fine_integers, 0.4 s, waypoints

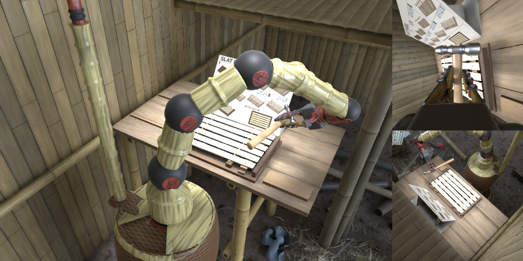R 543 -209 956, 17 80 -58, -13 -56 -82, 22. Base. Camera -522 -485 1713, 66 44 -61, 54 -84 -2
54307,-20869,95600,-21745,2400,-1143,2192,0,0,0

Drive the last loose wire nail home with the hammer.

58899,-29734,93622,-24483,2458,-863,13,-19,1,1
